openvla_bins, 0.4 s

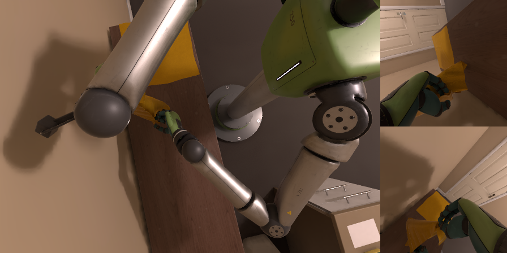R -175 -92 460, 0 10 99, -35 -93 9, 0, tips 16 46 122, 23 54 124, 5 52 124, -10 43 56, -22 42 51. L -128 -16 708, -84 0 54, -18 94 -28, 15, tips 15 -32 124, 24 -62 126, 6 -62 125, -10 -41 66, -21 -39 60. Camera 885, -1 -10 -100

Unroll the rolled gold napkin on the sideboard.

128 128 128 128 128 128 0 128 128 128 128 128 128 128 128 128 128 128 128 128 128 128 128 129 127 128 128 128 0 128 123 128 128 135 128 128 134 128 128 128 128 128 128 128
